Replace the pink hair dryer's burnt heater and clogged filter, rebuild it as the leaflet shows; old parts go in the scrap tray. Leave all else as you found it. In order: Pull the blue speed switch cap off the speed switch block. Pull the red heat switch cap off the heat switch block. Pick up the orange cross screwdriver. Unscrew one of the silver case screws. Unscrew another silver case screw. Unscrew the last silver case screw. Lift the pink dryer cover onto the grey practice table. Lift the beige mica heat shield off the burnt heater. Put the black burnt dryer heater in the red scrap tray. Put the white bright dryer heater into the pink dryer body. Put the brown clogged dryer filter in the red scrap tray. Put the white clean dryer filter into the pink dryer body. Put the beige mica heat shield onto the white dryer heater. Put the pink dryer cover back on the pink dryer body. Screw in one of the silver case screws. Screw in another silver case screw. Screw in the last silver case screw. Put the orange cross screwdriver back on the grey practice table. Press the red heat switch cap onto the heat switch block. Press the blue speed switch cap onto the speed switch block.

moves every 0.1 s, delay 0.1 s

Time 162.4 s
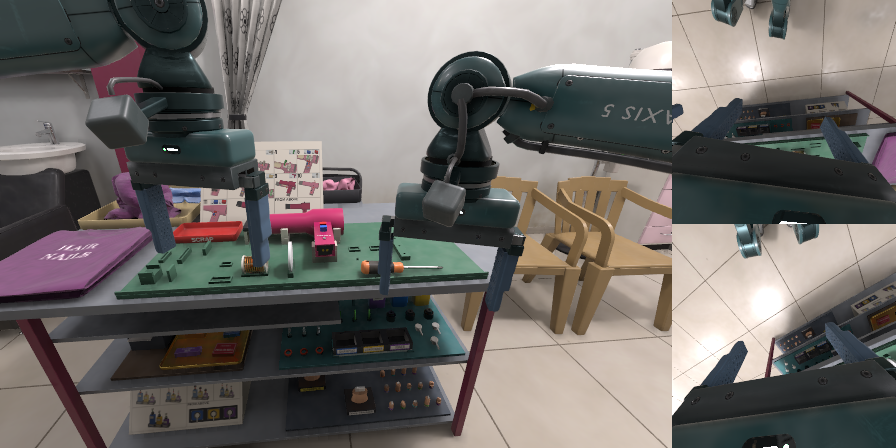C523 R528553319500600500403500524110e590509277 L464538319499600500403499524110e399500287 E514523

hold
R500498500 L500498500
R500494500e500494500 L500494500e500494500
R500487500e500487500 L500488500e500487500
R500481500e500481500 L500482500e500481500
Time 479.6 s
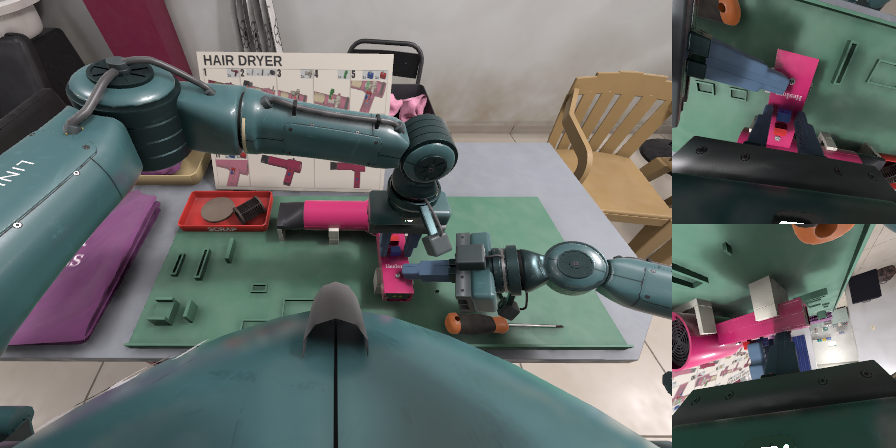C552 R527605309414545524474501404000e630554252 L525604319500600501400500502031e451537314 E500552

R508493499 L496472500500500500540
R514482499499500499540 L489472498500501500540
R521476497499499496540 L473476494500503500540
R527476493498498492540 L458482489500506500540e457485499
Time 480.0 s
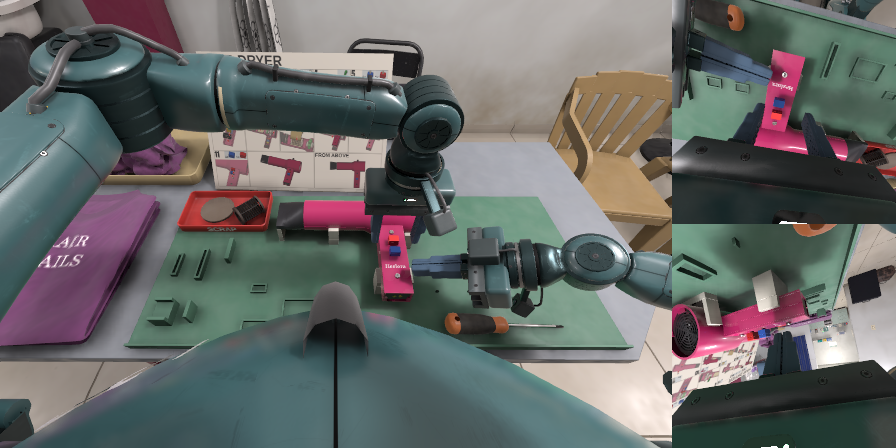C552 R533598308415548523474500403009e632547248 L519592318500600501400500504062e444531314 E500552

R534478489496497488540 L448485487500507500538
R540480486494496485540 L445485486500507501500
R544481485493496483540 L444485485499508501500
R544482484493496483540 L443486485499508501500
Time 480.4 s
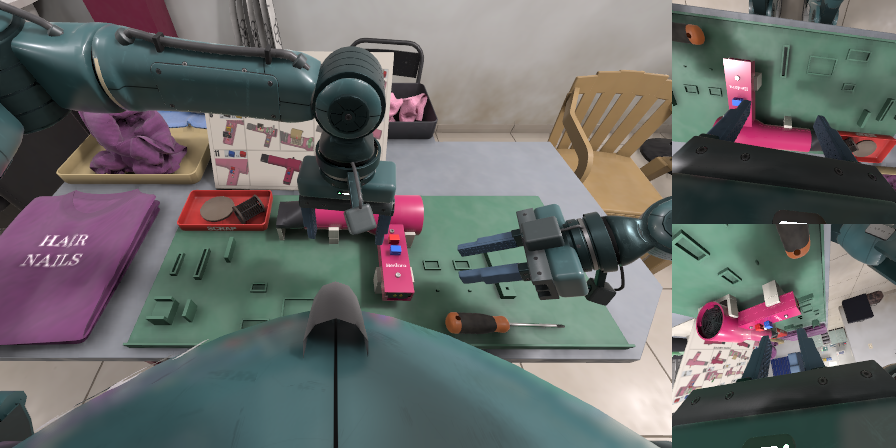C552 R549589302426566515479498402045e634533236 L496585312500600501401500515098e421526311 E500552

R544482484493495483540 L442486486499508501500
R544482485493495483540 L443486486499507500500e445495472
R538484487494496485537e498490486 L443486486500507500500e445495465
R530488489495497488500 L443486485500508501500e446498460
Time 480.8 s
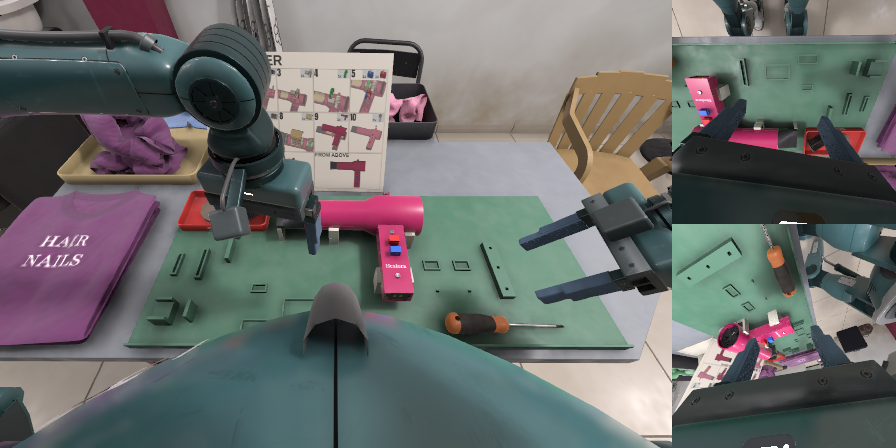C552 R567582296444583504483494402081e633526227 L472579306500600501403500526100e397524299 E500552

R517493494497498493500 L443486485500508501500e449502454
R506498498 L443486486499508501500e453505449
L443486486499507501500e457506443
L446486487500507501500
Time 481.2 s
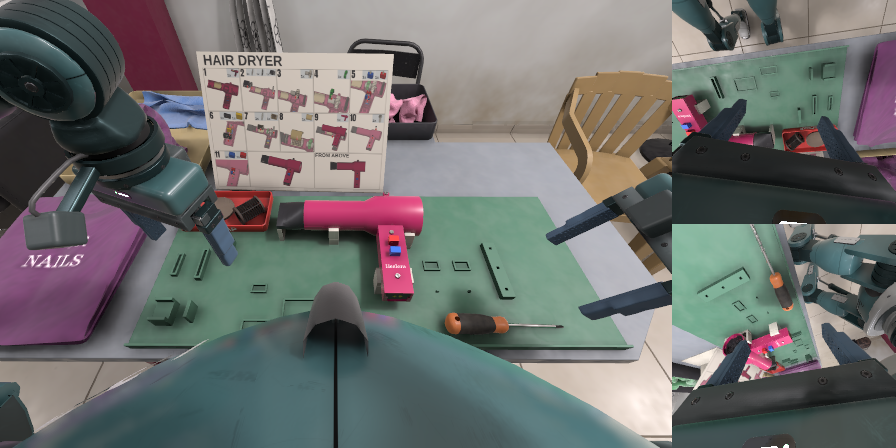C552 R572580294449586501485492402100e632525226 L444572299500600501408500538100e376526277 E500552

L457489489500506501500
L469493492499504500500
L484496496
L494498499500501501500
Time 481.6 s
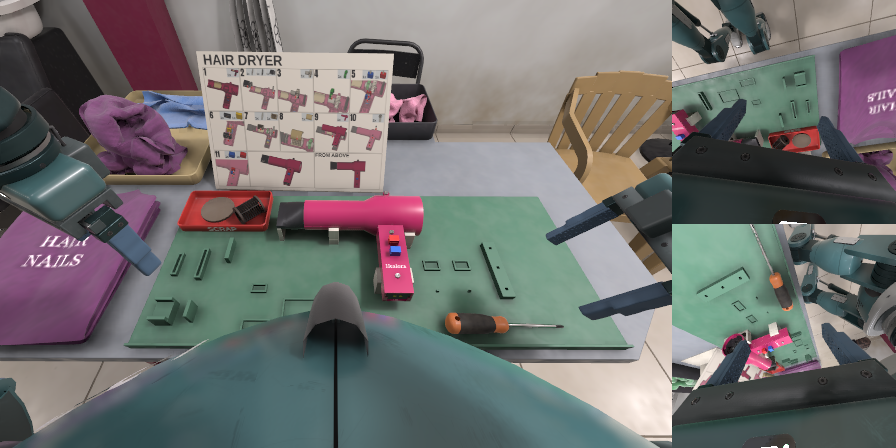C552 R572580294449586501485492401100e632525226 L434569296501600501410500543100e368529261 E500552

hold
hold
hold
hold
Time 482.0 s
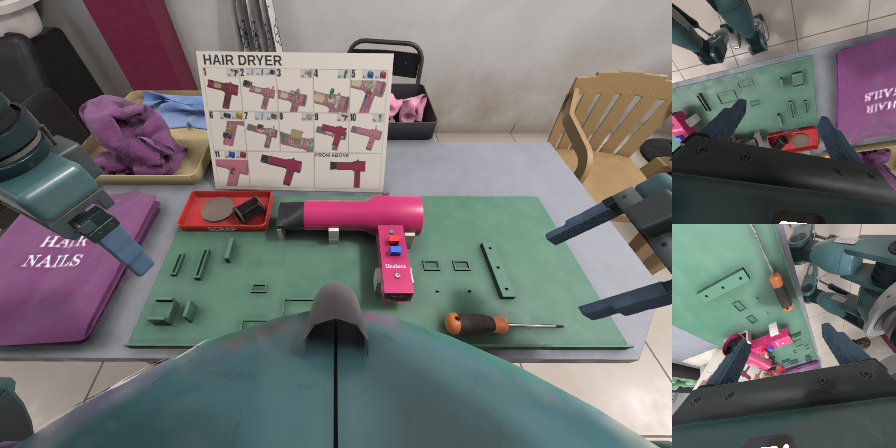C552 R572580294449586501485492401100e632525226 L433569296500600501410499543100e368529261 E500552

hold
hold
hold
hold
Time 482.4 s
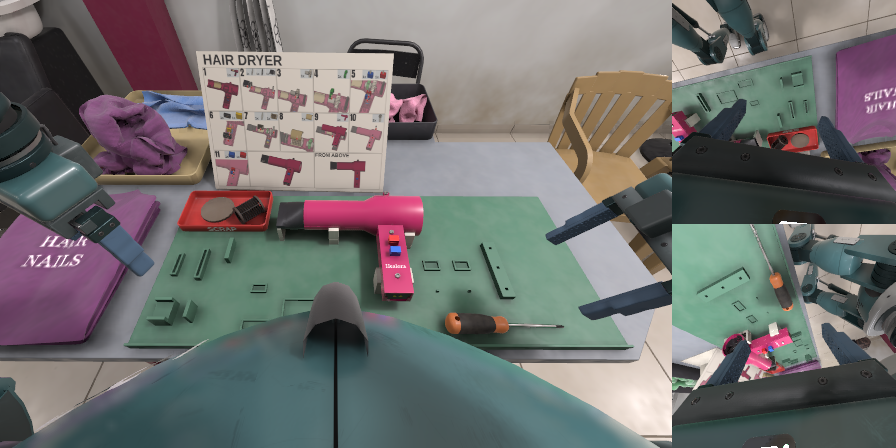C552 R572580294449586501485492401100e632525226 L433569296499600501410499543100e368529261 E500552

hold
hold
hold
hold
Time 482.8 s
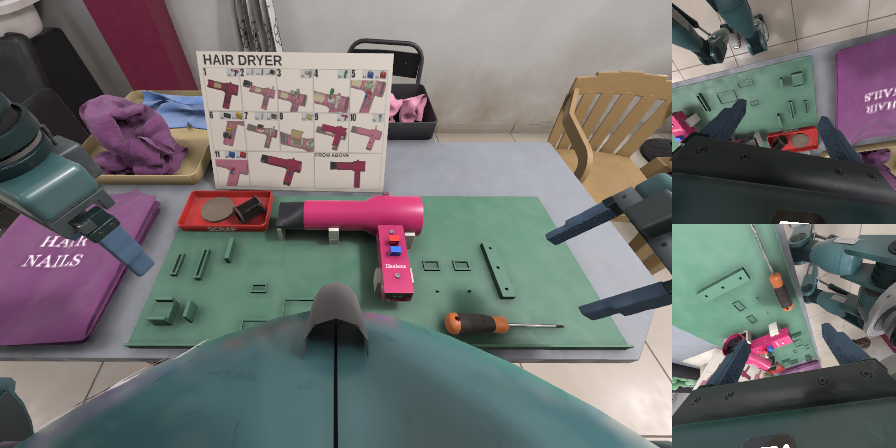C552 R572580294449586501485492401100e632525226 L433569296499600501410499543100e368529261 E500552

done
